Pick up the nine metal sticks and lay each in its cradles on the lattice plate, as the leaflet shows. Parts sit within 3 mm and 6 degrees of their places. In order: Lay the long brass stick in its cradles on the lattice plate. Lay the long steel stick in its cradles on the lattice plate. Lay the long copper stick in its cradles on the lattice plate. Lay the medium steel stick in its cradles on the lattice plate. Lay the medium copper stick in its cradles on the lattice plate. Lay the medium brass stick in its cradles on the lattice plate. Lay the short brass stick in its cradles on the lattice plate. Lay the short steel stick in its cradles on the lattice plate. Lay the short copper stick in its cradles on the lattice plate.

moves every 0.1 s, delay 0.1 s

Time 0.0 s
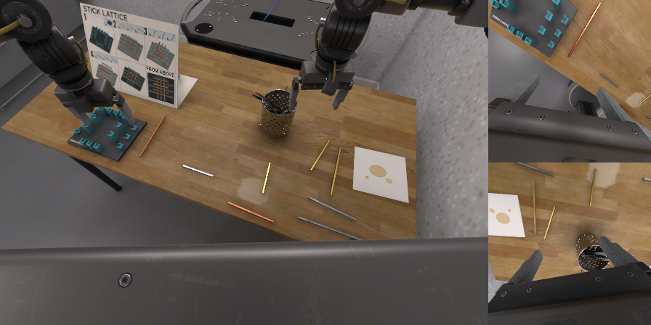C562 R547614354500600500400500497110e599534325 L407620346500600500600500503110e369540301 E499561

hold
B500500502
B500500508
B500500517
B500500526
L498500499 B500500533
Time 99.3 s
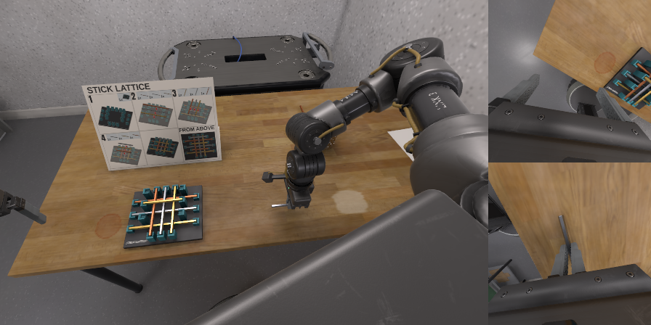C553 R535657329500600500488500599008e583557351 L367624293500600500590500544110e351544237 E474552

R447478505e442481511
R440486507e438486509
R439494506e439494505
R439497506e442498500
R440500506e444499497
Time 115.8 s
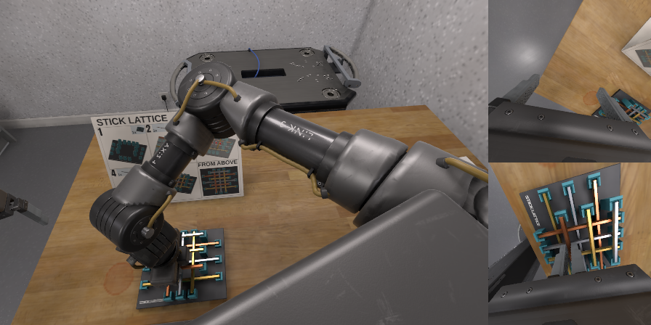C553 R458653280500600500490500599008e487558326 L367625293500600500590500544110e351545237 E474552

R501506501
R501508501
R500506501
R500504501
R500503501500500500514
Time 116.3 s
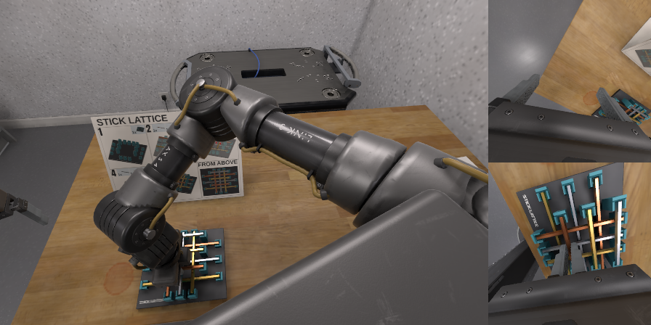C553 R458656280500600500490500599008e488560326 L367625293500600500590500544110e351544237 E474552

R500502501500500500508
hold
hold
hold
hold
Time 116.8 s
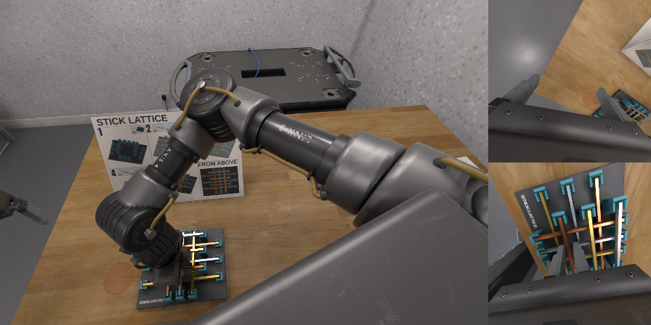C553 R458657281500600500489500599016e488561326 L367625293500600500590500544110e351544237 E474552

hold
R501495500
R501489499
R500479499
R500469499500500500540
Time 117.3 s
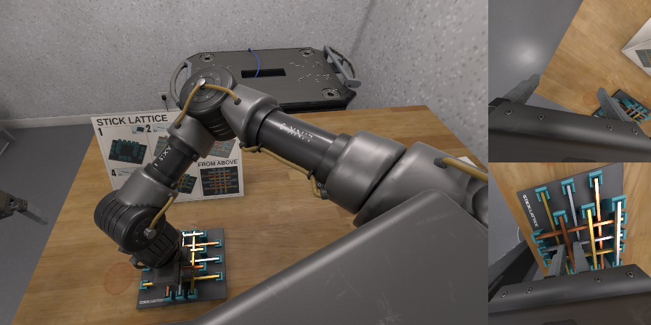C553 R458655280500600500489500599016e488559326 L367625293500600500590500544110e351544237 E474552

R502459497500500500540e499465501 Le500501500
R505455494500500500540e498453497
R507458491500500499540e497454493
R508467489500500499532e498465493
R507477490e499479495
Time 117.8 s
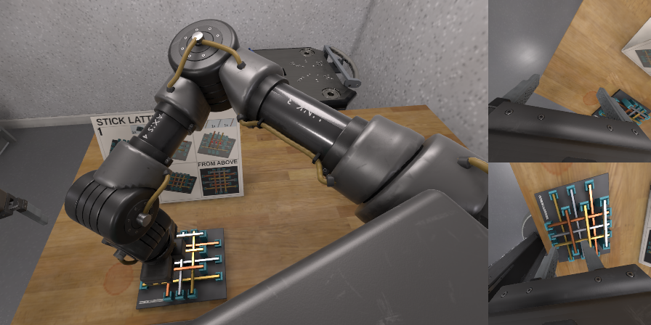C553 R459635278500600500489500599053e487541326 L367625293500600500590500544110e351545237 E474552

R506487493e499492497
R503495497e500498500
hold
hold
hold
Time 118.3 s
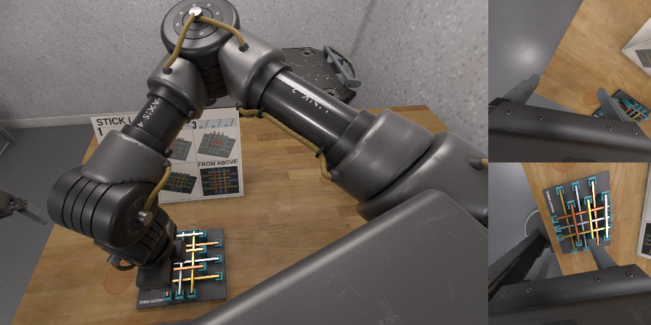C553 R461629275500600500489500599070e487535324 L367625293500600500590500544110e351545237 E474552

hold
hold
hold
hold
hold
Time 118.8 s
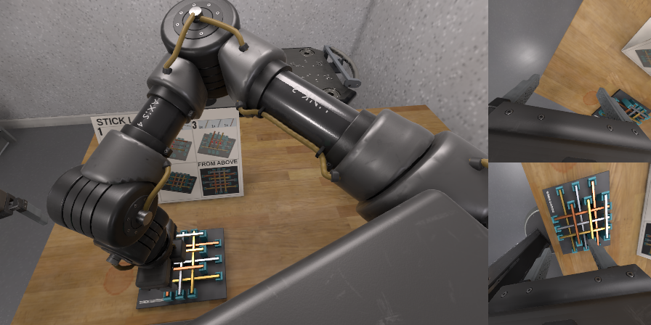C553 R461629276500600500489500599070e487535324 L367625293500600500590500544110e351545237 E474552

hold
hold
hold
hold
hold
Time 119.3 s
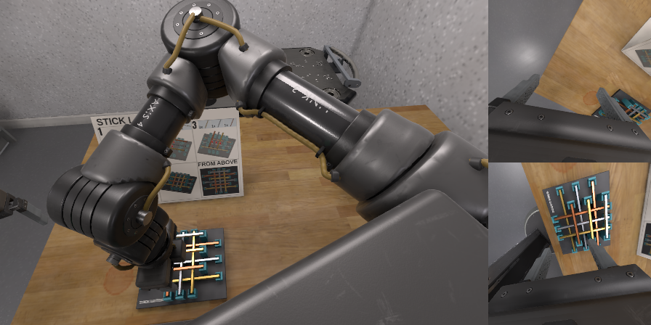C553 R461629276500600500489500599070e487535324 L367625293500600500590500544110e351545237 E474552

done
